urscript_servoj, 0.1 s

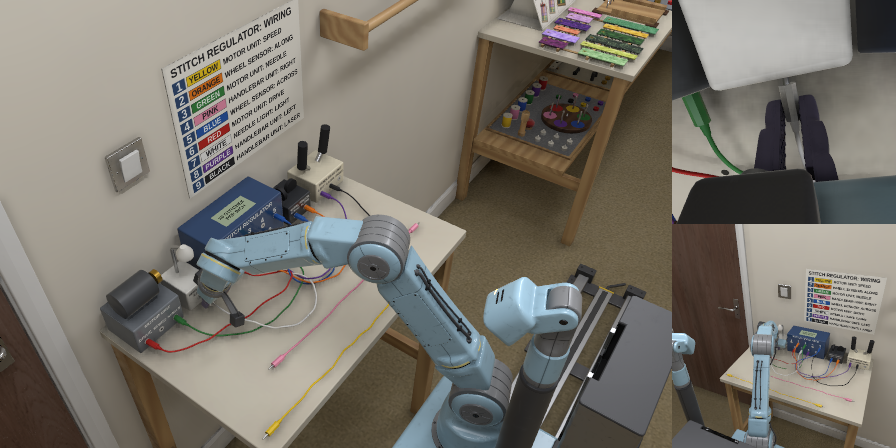R joints -18 29 5 86 -29 51 18, 641 191 880, 40 0 -91, -1 -100 0, 12. Torso joints 310. Base. Camera -134 749 1939, 44 -59 -67, -80 -59 -1
servoj([-0.3068, 0.5034, 0.0842, 1.5092, -0.5106, 0.8832, 0.3127])
rq_move(214)
set_torso([0.310])
set_base([0.000, 0.000, 0.0000])

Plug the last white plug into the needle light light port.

servoj([-0.3032, 0.5125, 0.0845, 1.4935, -0.5104, 0.8899, 0.3047])
rq_move(255)
set_base([0.000, 0.000, 0.0002])
